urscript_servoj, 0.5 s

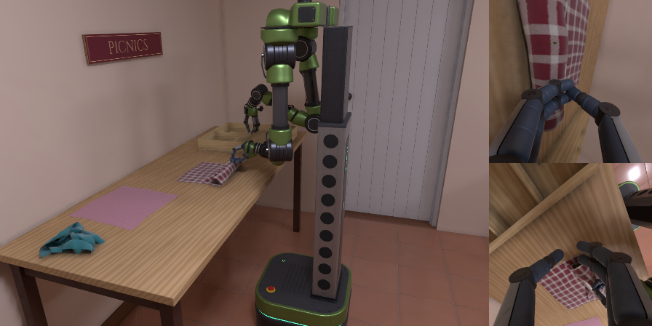R joints 3 -18 139 -16 -84 -158, 378 -266 183, 1 0 -100, -88 47 -1, 19, tips 0 -19 146, 12 17 147, -12 18 147. L joints -69 -11 87 -106 -73 -71, 412 -51 85, 87 -1 -50, 50 0 87, 0, tips 0 2 144, 12 -4 145, -12 -3 146. Torso joints 708. Base. Camera -307 1659 726, 33 -88 -34, -94 -34 -3
servoj([0.0487, -0.3126, 2.4277, -0.2824, -1.4615, -2.7584]) # right
rq_move(216) # right
set_thumb([0.000, -0.019, 0.146]) # right
set_index([0.012, 0.017, 0.147]) # right
set_middle([-0.012, 0.018, 0.147]) # right
servoj([-1.2090, -0.1913, 1.5147, -1.8486, -1.2656, -1.2451]) # left
rq_move(255) # left
set_thumb([0.000, 0.002, 0.144]) # left
set_index([0.012, -0.004, 0.145]) # left
set_middle([-0.012, -0.003, 0.146]) # left
set_torso([0.708])
set_base([0.000, 0.000, 0.0000])

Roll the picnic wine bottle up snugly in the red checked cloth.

servoj([-1.2119, -0.1851, 1.4914, -1.8528, -1.2731, -1.2286]) # left
set_thumb([0.000, -0.008, 0.138]) # left
set_index([0.012, 0.004, 0.142]) # left
set_middle([-0.012, 0.006, 0.141]) # left
